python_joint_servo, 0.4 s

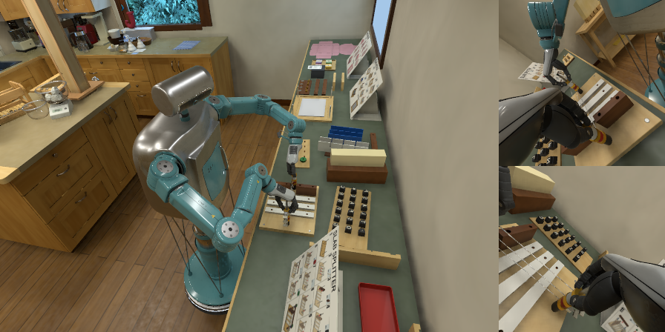R joints 66 26 -81 119 26 -97 84, 447 -60 980, 5 -1 -100, 100 -3 5, 12, tips 16 33 124, 21 60 124, 5 62 125. L joints 66 52 -69 103 98 -62 -48, 439 167 985, 5 -2 -100, -2 100 -2, 7, tips 16 -37 123, 22 -53 123, 2 -63 124. Torso joints 370. Base. Camera 581 -871 1893, -25 73 -63, 96 25 -9
right.servo_j([1.159, 0.455, -1.410, 2.070, 0.448, -1.692, 1.474])
right.gripper.move(0.012)
right.move_thumb(0.016, 0.033, 0.124)
right.move_index(0.021, 0.060, 0.124)
right.move_middle(0.005, 0.062, 0.125)
left.servo_j([1.149, 0.910, -1.205, 1.801, 1.708, -1.080, -0.843])
left.gripper.move(0.007)
left.move_thumb(0.016, -0.037, 0.123)
left.move_index(0.022, -0.053, 0.123)
left.move_middle(0.002, -0.063, 0.124)
torso.move(0.370)
base.move(0.000, 0.000, 0.000)

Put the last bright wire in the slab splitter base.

right.servo_j([1.158, 0.458, -1.411, 2.076, 0.449, -1.694, 1.474])
right.gripper.move(0.032)
right.move_thumb(0.015, 0.023, 0.124)
right.move_index(0.022, 0.070, 0.126)
right.move_middle(0.004, 0.071, 0.125)
left.servo_j([1.146, 0.908, -1.210, 1.798, 1.705, -1.080, -0.845])
left.gripper.move(0.031)
left.move_thumb(0.015, -0.024, 0.124)
left.move_index(0.022, -0.069, 0.125)
left.move_middle(0.004, -0.072, 0.125)
